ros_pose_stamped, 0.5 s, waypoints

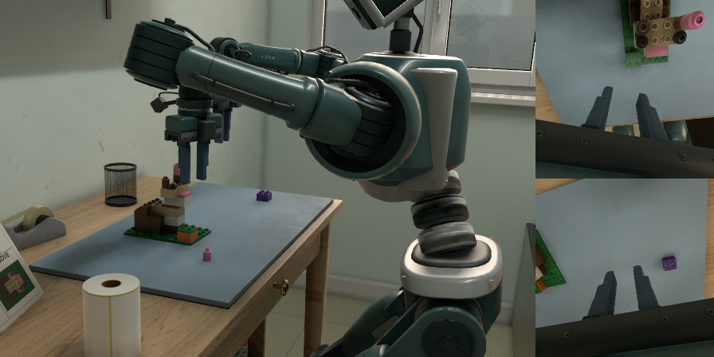R 474 -225 188, 1 0 -100, -3 -100 0, 25. L 401 78 163, 1 0 -100, -34 -94 0, 34. Base. Camera -134 1160 449, 32 -92 -23, -94 -34 4
right_pose: {position: {x: 0.4735, y: -0.2250, z: 0.1880}, orientation: {x: -1.000, y: 0.016, z: -0.003, w: 0.000}}
right_gripper: {position: 0.0246}
left_pose: {position: {x: 0.4009, y: 0.0779, z: 0.1629}, orientation: {x: -0.985, y: 0.174, z: -0.004, w: 0.000}}
left_gripper: {position: 0.0335}
base: {forward: 0.0000, left: 0.0000, turn_left: 0.000}

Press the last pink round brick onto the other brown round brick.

right_pose: {position: {x: 0.4735, y: -0.2251, z: 0.1876}, orientation: {x: -1.000, y: 0.016, z: -0.003, w: 0.000}}
left_pose: {position: {x: 0.3450, y: 0.1309, z: 0.0699}, orientation: {x: -0.985, y: 0.173, z: 0.001, w: 0.002}}
base: {forward: -0.0001, left: 0.0000, turn_left: 0.000}
